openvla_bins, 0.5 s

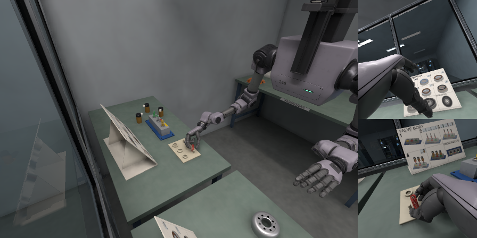R 89 174 1112, 0 97 -26, -100 -1 -3, 27, tips 15 26 124, 22 68 125, 5 68 125, -11 40 66, -27 38 60. L 406 215 601, -79 59 14, 41 35 84, 96, tips 15 12 123, 26 -105 124, 5 -106 125, -16 -106 122, -40 -102 103. Base. Camera 786, 0 -84 -54

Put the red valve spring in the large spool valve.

125 130 129 128 128 128 49 128 131 128 128 123 128 128 123 128 128 128 128 128 128 128 128 128 128 128 128 128 255 128 128 128 128 128 128 128 128 128 128 128 128 128 128 128 128 128 128
